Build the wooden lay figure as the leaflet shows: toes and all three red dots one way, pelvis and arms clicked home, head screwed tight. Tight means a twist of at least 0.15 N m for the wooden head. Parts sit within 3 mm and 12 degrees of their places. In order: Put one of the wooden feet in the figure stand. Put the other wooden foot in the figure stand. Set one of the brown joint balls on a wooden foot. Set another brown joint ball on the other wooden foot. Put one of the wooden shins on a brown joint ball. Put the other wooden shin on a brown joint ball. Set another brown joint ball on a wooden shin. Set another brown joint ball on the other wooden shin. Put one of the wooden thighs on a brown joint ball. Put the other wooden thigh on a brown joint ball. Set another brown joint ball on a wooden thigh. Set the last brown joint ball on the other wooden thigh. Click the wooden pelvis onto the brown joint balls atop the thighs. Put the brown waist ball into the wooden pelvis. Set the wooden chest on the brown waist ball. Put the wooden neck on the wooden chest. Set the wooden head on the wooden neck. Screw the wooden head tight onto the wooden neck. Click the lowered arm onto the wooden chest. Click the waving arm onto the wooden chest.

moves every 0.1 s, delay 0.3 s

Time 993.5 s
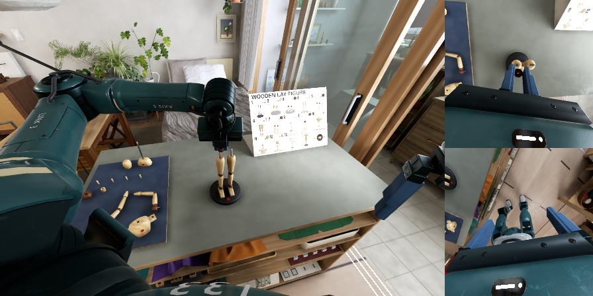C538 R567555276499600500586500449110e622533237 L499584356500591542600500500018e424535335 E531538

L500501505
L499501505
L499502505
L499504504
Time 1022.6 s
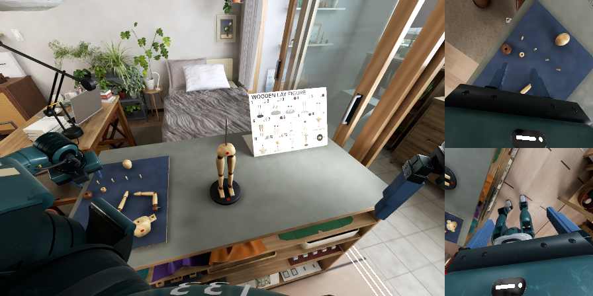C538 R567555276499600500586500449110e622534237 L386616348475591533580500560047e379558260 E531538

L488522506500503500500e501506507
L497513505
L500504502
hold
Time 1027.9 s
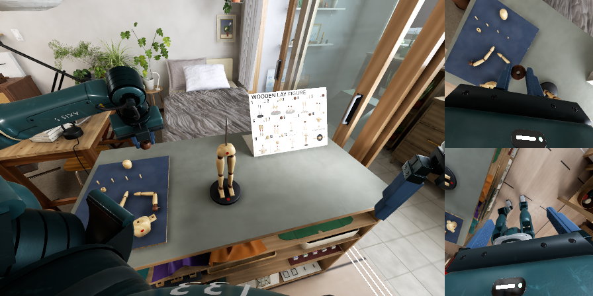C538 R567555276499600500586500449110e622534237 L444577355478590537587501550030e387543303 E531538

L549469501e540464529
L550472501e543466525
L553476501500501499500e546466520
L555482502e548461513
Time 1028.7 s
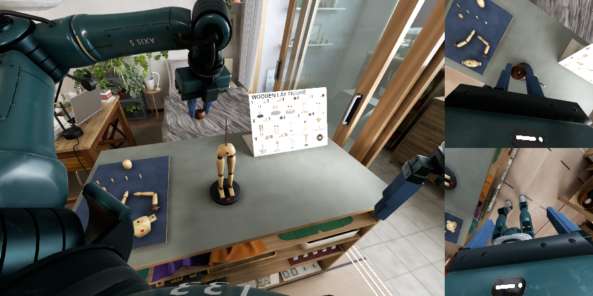C538 R567555276500600500586500449110e622534237 L487553356478590537587501550030e422513328 E531538

L521510501e519500504
L508508501
L502503500
hold
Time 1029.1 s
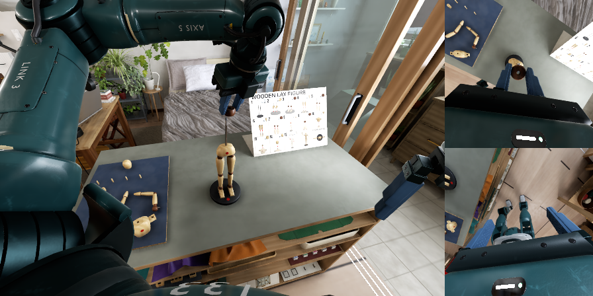C538 R567555276499600500586500449110e622534237 L505553357478590537587501550030e441505331 E531538

L500500500499500500500
hold
hold
L499500500
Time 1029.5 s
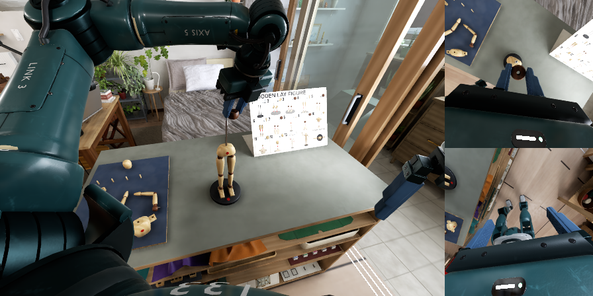C538 R567555276499600500586500449110e622534237 L506554357479590537587500550030e443506332 E531538

L498500501
L496501503
L496501504
L496501504
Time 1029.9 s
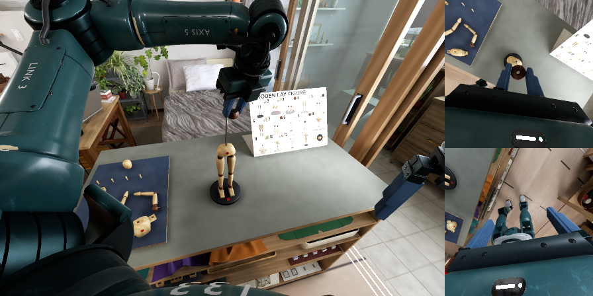C538 R567555276499600500586500449110e622534237 L506554357479591536587501550030e443506332 E531538

L496501504
L496501504
L496501504
L496500504
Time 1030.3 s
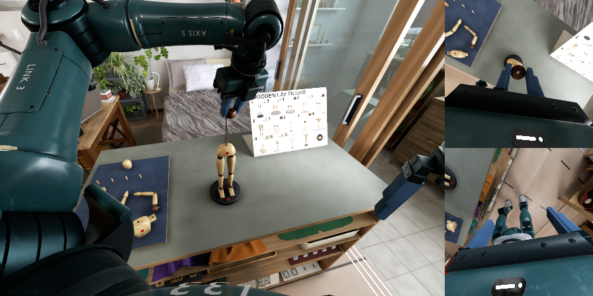C538 R567555276499600500586500449110e622534237 L504554358479591536587501550030e442506332 E531538

L496501503
L497502503
L498504502
L499505501
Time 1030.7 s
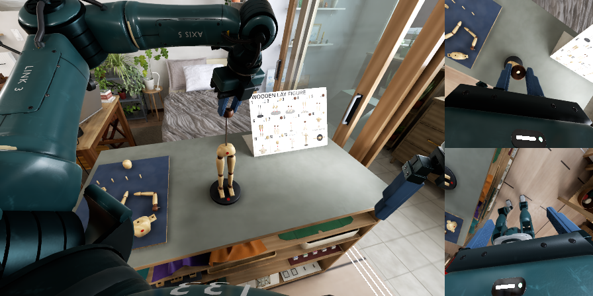C538 R567555276499600500586500449110e622534237 L503555360479591536587501550030e440507332 E531538

L500506500
L500506500
L500505500
L500505500
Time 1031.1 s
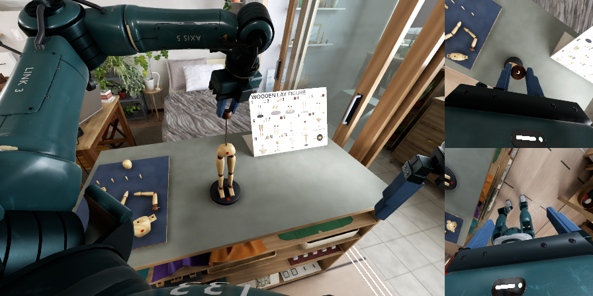C538 R567555276499600500586500449110e622534237 L502557361479591536587501550030e439508332 E531538

hold
hold
hold
L500509500
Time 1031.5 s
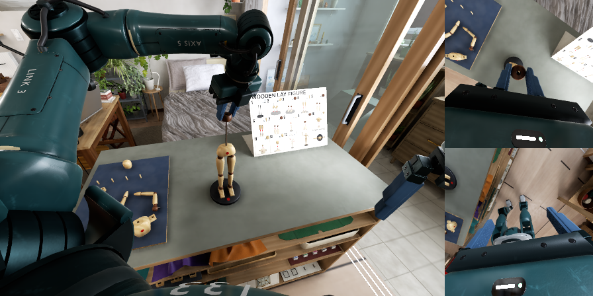C538 R567555276499600500586500449110e622534237 L502559361478591536587501550030e439509333 E531538

L500518500
L500528500
L500533500
L500535500
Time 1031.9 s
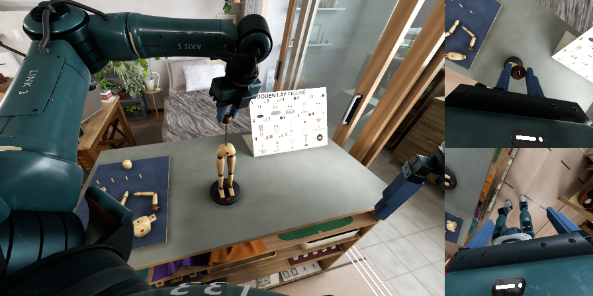C538 R567555276499600500586500449110e622534237 L502561361479591536587501550030e439510333 E531538

L500532500e502510504
L500525500
L501517500
L500509500
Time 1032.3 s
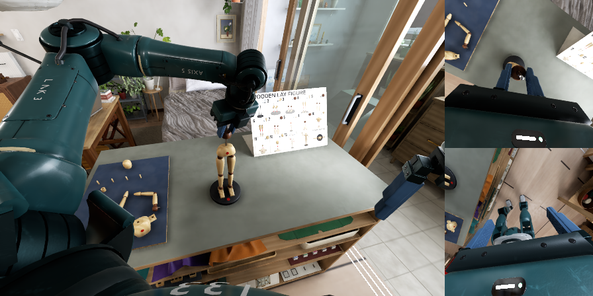C538 R567555276499600500586500449110e622534237 L502575361478591536587501550030e439515335 E531538

L500504500500500500515
L500500500500500500508
hold
hold
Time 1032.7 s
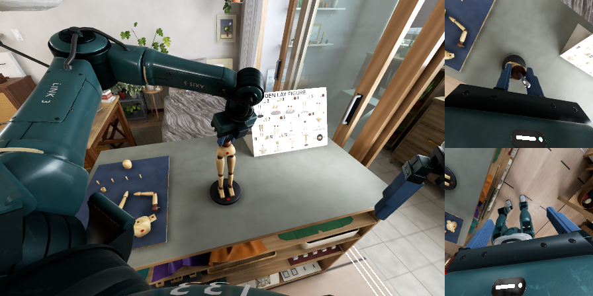C538 R567555276499600500586500449110e622534237 L502581361478591536587501550030e440517336 E531538

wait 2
L500489502501500500500
L501476504
L501462504501499500500
L500453503
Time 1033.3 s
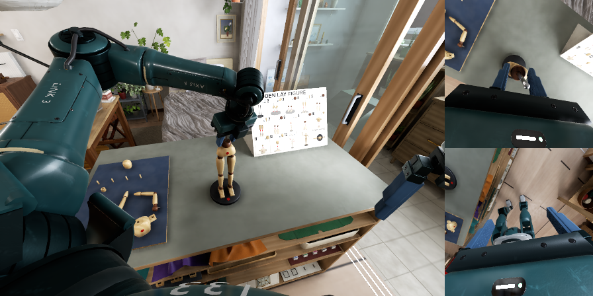C538 R567555276499600500586500449110e622534237 L502581361478591536587501550038e440517336 E531538

L498447501499501500500e496478490
L492449498497504500524
L477464497493511501500
L463484499489518501500
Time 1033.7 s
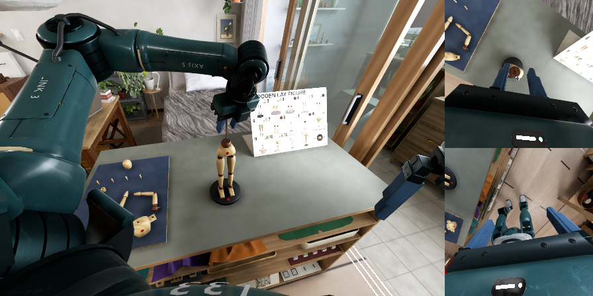C538 R567555276499600500586500449110e622534237 L502567362478590537586500550038e440512334 E531538

L455507500487523500500
L453524499488524500500
L456534497489524499500
L458537495491524499500
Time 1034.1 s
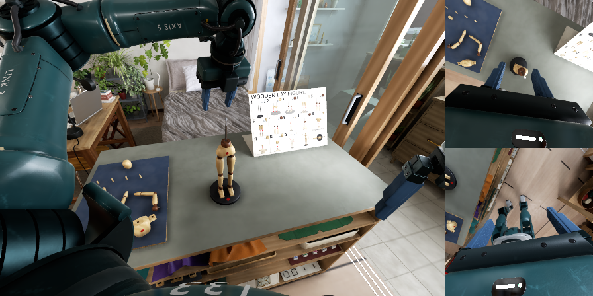C538 R567555276499600500586500449110e622534237 L493551362483594531593505536060e430509330 E531538

L461539493493522498500
L462541490494521498500
L465542487495520498500
L467543484497518498500
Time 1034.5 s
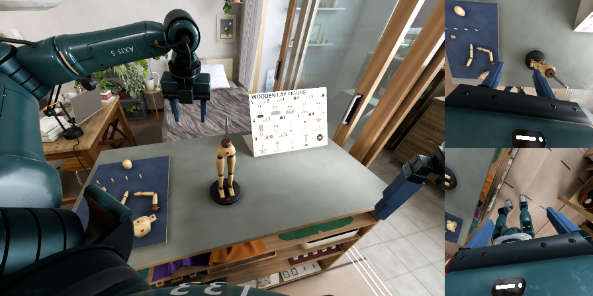C538 R567555276499600500586500449110e622534237 L475564360494598519600506501062e409523324 E531538

L469544481498517498500
L471543479498517498500
L473543475499517498500e478528459
L474541472500516498500
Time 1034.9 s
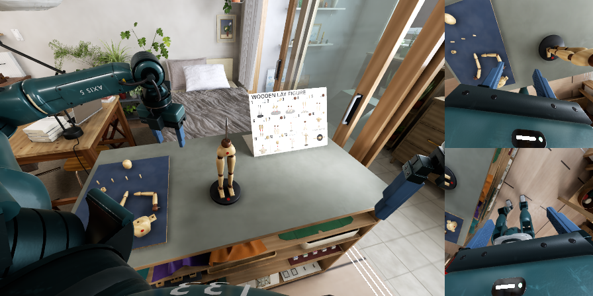C538 R567555276499600500586500449110e622534237 L460582355502599513596501471062e393537312 E531538

L477539469501515498500
L477538465501515499500
L478535461502515499500
L480531458503516499500e492514437
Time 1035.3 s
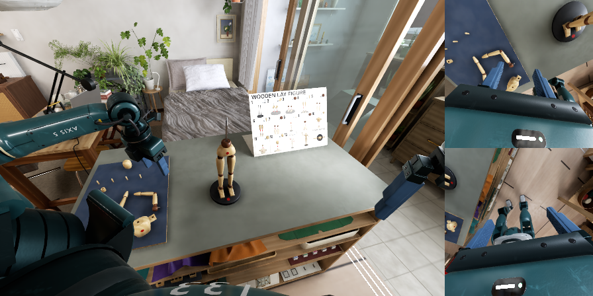C538 R567555276499600500586500449110e622534237 L448600345509599510586497449062e383549294 E531538

L483527459504516499500
L487524463504514499500
L493523476503509500500e500491471
L499520490501505500500e498488497
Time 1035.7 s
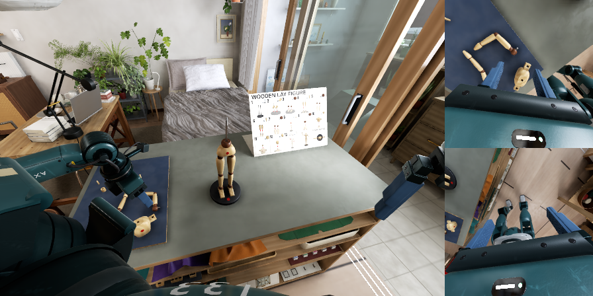C538 R567555276499600499586500449110e622534237 L439615328514598511572498431062e378556270 E531538

L501513498e498492507
Le499497504
hold
hold
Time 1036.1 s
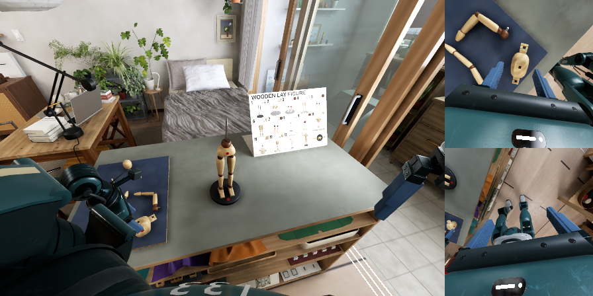C538 R567555276499600500586500449110e622534237 L436624318516598513561500421062e378553257 E531538

L501506500
L502512500
L502514500
L502513501e499497511
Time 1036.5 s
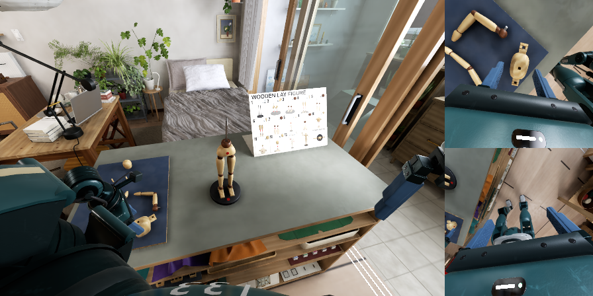C538 R567555276499600500586500449110e622534237 L436626318516598513561500421062e378552258 E531538

L502512502e499495514
L502511502e499494514
L501507501
hold
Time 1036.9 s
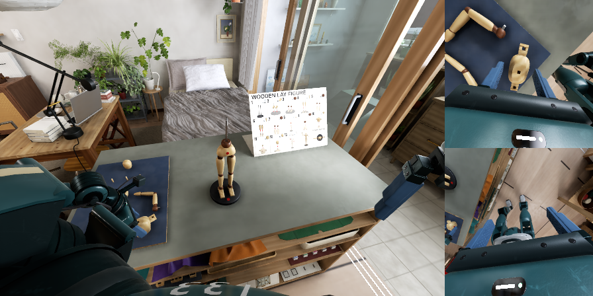C538 R567555276499600500586500449110e622534237 L437631318516598513561500421062e377552261 E531538

hold
L500500500500500500460
L500500500500500500460
L500500500500500500460
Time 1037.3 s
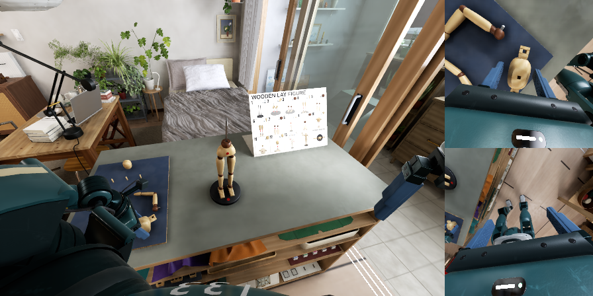C538 R567556276499600500586500449110e622534237 L438634318516598513561500421062e377551265 E531538

L500500500500500500460
L500500499500500500460
L500500499500500500490
L500500500500500500490
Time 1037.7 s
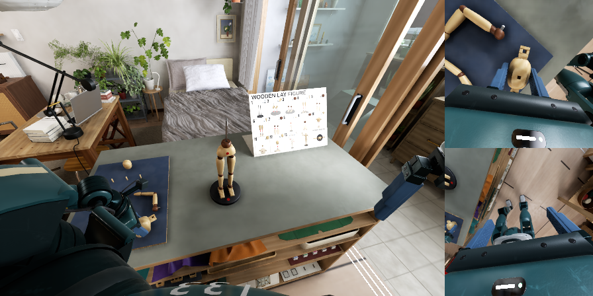C538 R567556276499600500586500449110e622534237 L438634318516598513561500421040e377551265 E531538

L500500500500500500490
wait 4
L500489500
L502478501
L509468505500502500500e500498501
L516461509500503500500e500500510
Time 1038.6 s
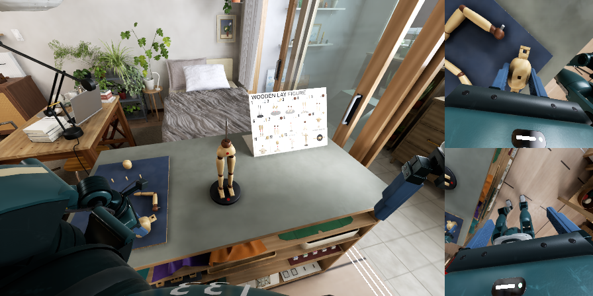C538 R567556276499600500586500449110e622534237 L438634318516598513561500421039e377551265 E531538

L523458513500504500500e501501523
L527457515500505500500e503501534
L528457516500506500500e505500540
L528457516500505500500e508498543
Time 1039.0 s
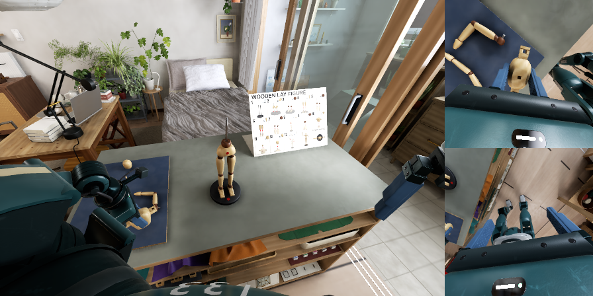C538 R567555276499600500586500449110e622534237 L441621320517598512559500420039e377550265 E531538

L528457515500505500500
L528456515500505500500
L528457515500505500500
L528457516500506500500
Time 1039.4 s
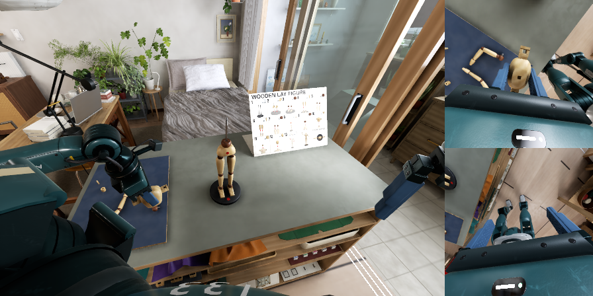C538 R567555276499600500586500449110e622534237 L452603326517598511553500415039e379550281 E531538

L528457516500506500500
L528456515500505500500
L528457515500505500500
L528457515500505499500
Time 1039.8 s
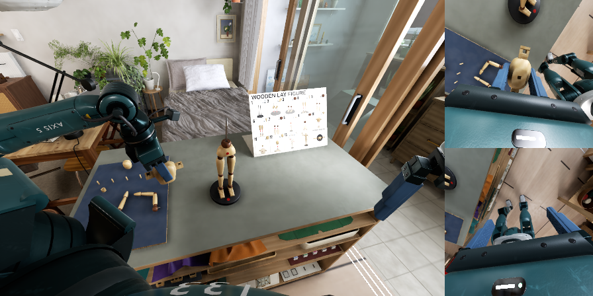C538 R567556276499600500586500449110e622534237 L464585333517598510546501411039e386544300 E531538

L528457515500505499500
L528457516500506500500e529473524
L531461518501506500500
L534467519501505500500
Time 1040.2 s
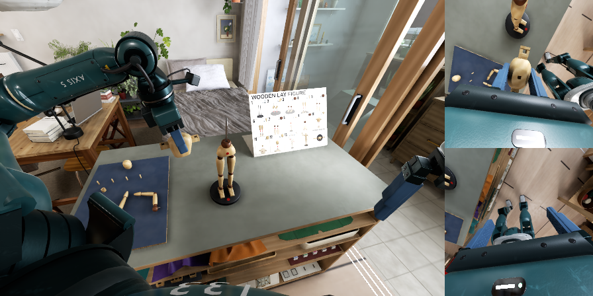C538 R567556276499600500586500449110e622534237 L476566339518598508539500408039e397534315 E531538

L537478520500505500500
L536489520500505500500
L526502515
L515509509501502500500
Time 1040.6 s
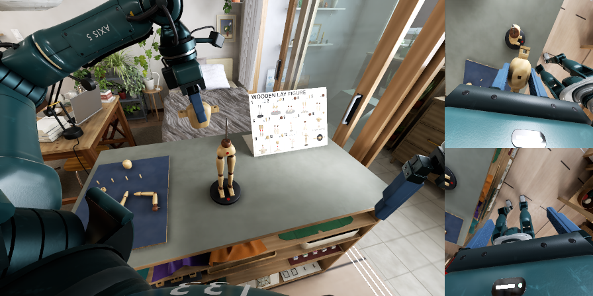C538 R567555276499600500586500449110e622534237 L489549347518598507531501405039e411523325 E531538

L506508504
hold
L500501500
hold
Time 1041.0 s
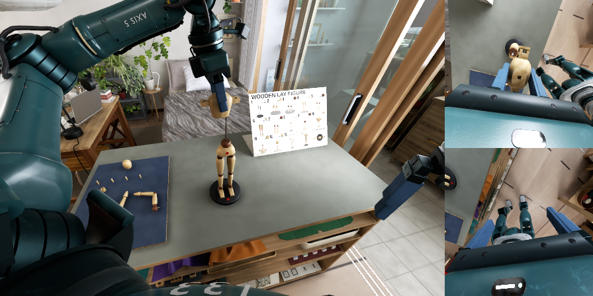C538 R567555276499600500586500449110e622534237 L500548353518598506526501404039e422519331 E531538

hold
hold
hold
L499499500
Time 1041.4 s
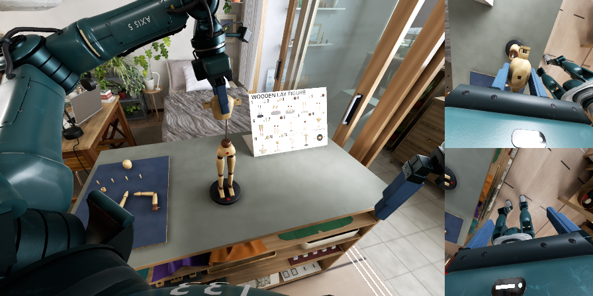C538 R567555276499600500586500449110e622534237 L501549354518598506526501403039e422519331 E531538

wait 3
L501500501
L502501503
L503501504
L503501505
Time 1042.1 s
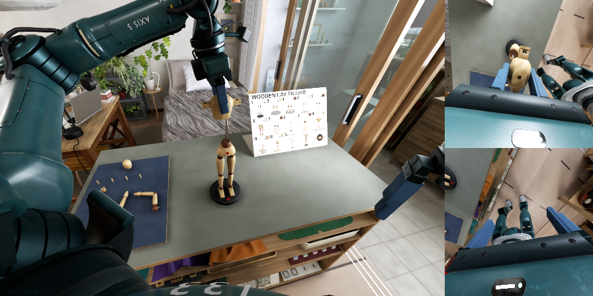C538 R567555276499600500586500449110e622534237 L500549354518598506526501403039e422519331 E531538

L503501505
L503501505
L503501505
L502500505
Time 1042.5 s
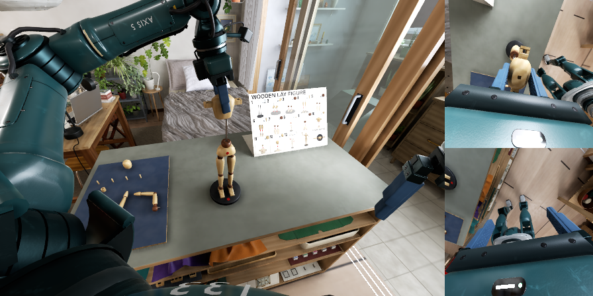C538 R567555276499600500586500449110e622534237 L501549355518598506526501403039e423519331 E531538

L502500505
L503501504
L503502504
L502503503
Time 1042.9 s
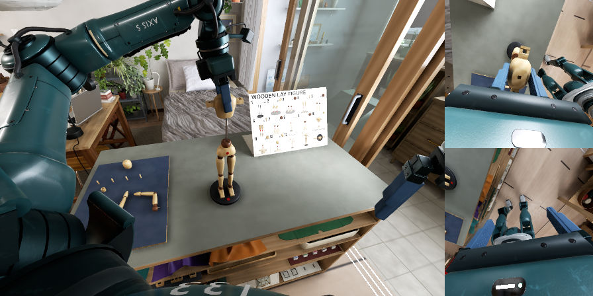C538 R567555276499600500586500449110e622534237 L502550357518598506526501403039e424519332 E531538

L501504502
L500505500
L500506500
L500506500
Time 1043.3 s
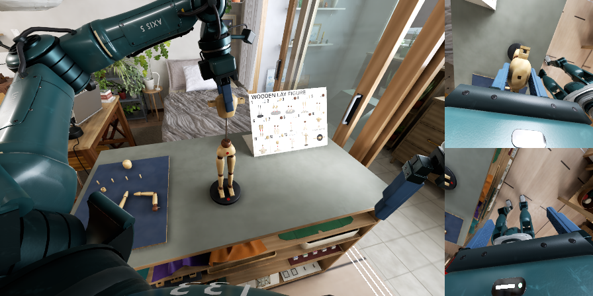C538 R567555276499600500586500449110e622534237 L503551359518598506526501403039e426520332 E531538

L500506500
L500505500e498499499
L499505500
L499505500
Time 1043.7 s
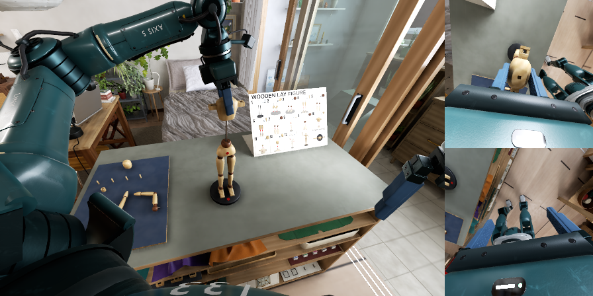C538 R567555276499600500586500449110e622534237 L504553359518598506526501403039e425521333 E531538

L500500500
hold
hold
hold
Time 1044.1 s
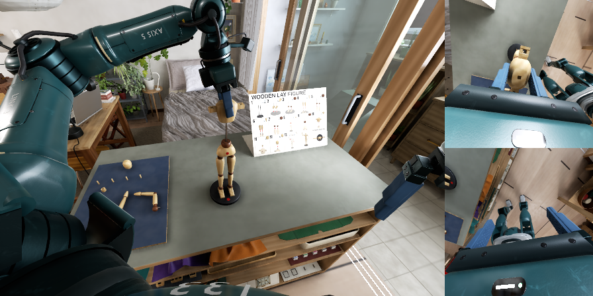C538 R567555276499600500586500449110e622534237 L504555359519598507526501404039e424521333 E531538

hold
hold
L500492500
L499486499
L497486494
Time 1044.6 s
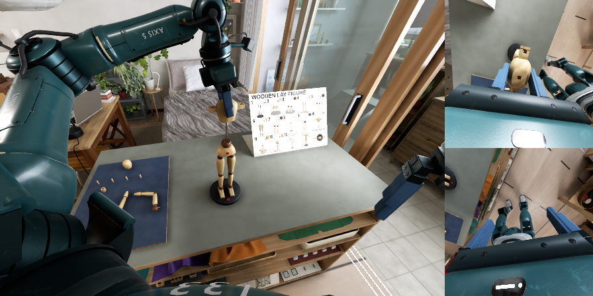C538 R567555276499600500586500449110e622534237 L504555359518598506526501403039e425520332 E531538

L494492488499500500500
L493496486
L493499486
L496500491
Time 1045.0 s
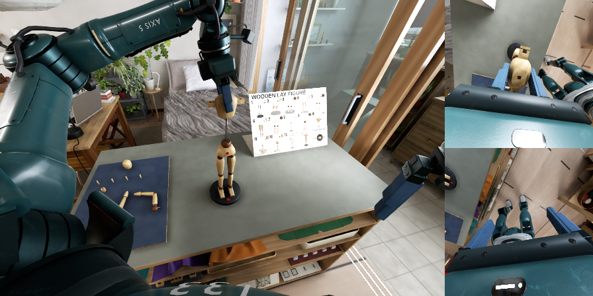C538 R567555276499600500586500449110e622534237 L503550357518598506526501403039e425519332 E531538

hold
hold
hold
L500500501
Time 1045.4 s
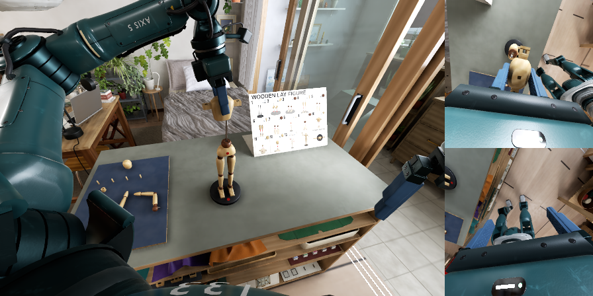C538 R567555276499600500586500449110e622534237 L501550353518598505526500403039e422520331 E531538

L501500503
L502500504
L503501505
L503501505
L503501505
